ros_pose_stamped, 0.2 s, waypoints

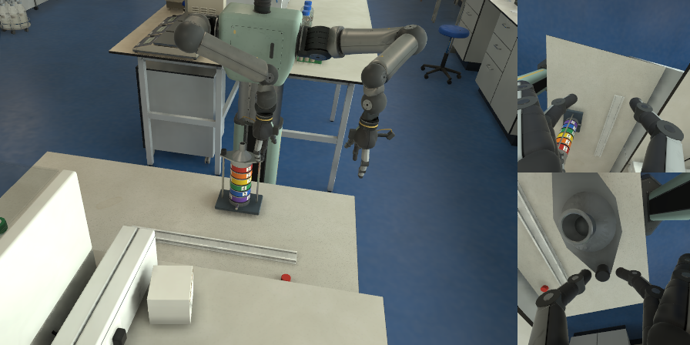R 377 83 255, 0 -1 -100, -99 17 0, 36, tips 0 -28 145, 23 103 129, 0 26 147, -23 99 133. L 485 427 344, 0 -1 -100, 98 18 0, 79, tips 0 49 145, 23 -101 131, 0 -48 147, -23 -101 131. Base. Camera 1762 244 1162, -81 -10 -58, -17 98 7
right_pose: {position: {x: 0.3766, y: 0.0831, z: 0.2554}, orientation: {x: 0.644, y: -0.765, z: 0.003, w: 0.001}}
right_gripper: {position: 0.0360}
right_thumb: {thumb_x: 0.0000, thumb_y: -0.0278, thumb_z: 0.1450}
right_index: {index_x: 0.0230, index_y: 0.1026, index_z: 0.1293}
right_middle: {middle_x: 0.0000, middle_y: 0.0259, middle_z: 0.1466}
right_ring: {ring_x: -0.0230, ring_y: 0.0986, ring_z: 0.1326}
left_pose: {position: {x: 0.4846, y: 0.4268, z: 0.3438}, orientation: {x: 0.639, y: 0.769, z: -0.002, w: 0.002}}
left_gripper: {position: 0.0793}
left_thumb: {thumb_x: 0.0000, thumb_y: 0.0491, thumb_z: 0.1454}
left_index: {index_x: 0.0230, index_y: -0.1006, index_z: 0.1310}
left_middle: {middle_x: 0.0000, middle_y: -0.0479, middle_z: 0.1468}
left_ring: {ring_x: -0.0230, ring_y: -0.1010, ring_z: 0.1306}
base: {forward: 0.0000, left: 0.0000, turn_left: 0.000}

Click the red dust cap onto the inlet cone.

right_pose: {position: {x: 0.3807, y: 0.0624, z: 0.3150}, orientation: {x: 0.644, y: -0.765, z: -0.001, w: 0.000}}
right_gripper: {position: 0.0641}
right_thumb: {thumb_x: 0.0000, thumb_y: -0.0431, thumb_z: 0.1451}
right_index: {index_x: 0.0230, index_y: 0.1015, index_z: 0.1296}
right_middle: {middle_x: 0.0000, middle_y: 0.0410, middle_z: 0.1467}
right_ring: {ring_x: -0.0230, ring_y: 0.1033, ring_z: 0.1281}
left_pose: {position: {x: 0.4846, y: 0.4259, z: 0.3441}, orientation: {x: 0.641, y: 0.768, z: -0.001, w: -0.005}}
left_gripper: {position: 0.0801}
left_thumb: {thumb_x: 0.0000, thumb_y: 0.0493, thumb_z: 0.1454}
left_index: {index_x: 0.0230, index_y: -0.1033, index_z: 0.1284}
left_middle: {middle_x: 0.0000, middle_y: -0.0478, middle_z: 0.1467}
left_ring: {ring_x: -0.0230, ring_y: -0.1024, ring_z: 0.1294}
base: {forward: -0.0006, left: -0.0002, turn_left: 0.000}
